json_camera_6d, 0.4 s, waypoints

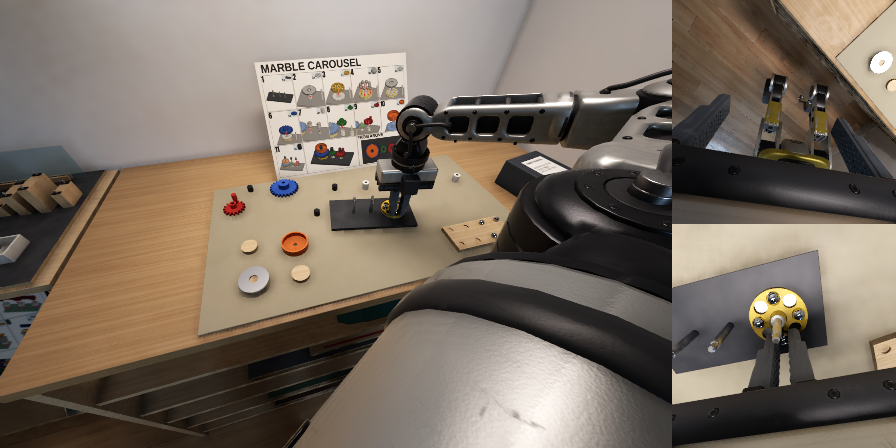R 140 -33 571, 0 70 71, 100 -5 5, 11. L -288 66 97, 0 70 72, 70 -51 50, 110. Base. Head -46 46. Camera 1230, 0 -70 -72
{"right": {"position": [0.140, -0.033, 0.571], "rotation": [-0.072, -0.713, 0.698, 0.997, -0.054, 0.048], "gripper": 0.011}, "left": {"position": [-0.288, 0.066, 0.097], "rotation": [-0.715, -0.500, 0.488, 0.699, -0.512, 0.499], "gripper": 0.110}, "base": [0.000, 0.000, 0.000], "head": [-0.797, 0.798]}

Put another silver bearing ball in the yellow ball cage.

{"right": {"position": [0.140, -0.032, 0.572], "rotation": [-0.072, -0.713, 0.697, 0.997, -0.054, 0.048], "gripper": 0.025}, "left": {"position": [-0.288, 0.066, 0.097], "rotation": [-0.715, -0.500, 0.488, 0.699, -0.512, 0.499], "gripper": 0.110}, "base": [0.000, 0.000, 0.000], "head": [-0.797, 0.798]}
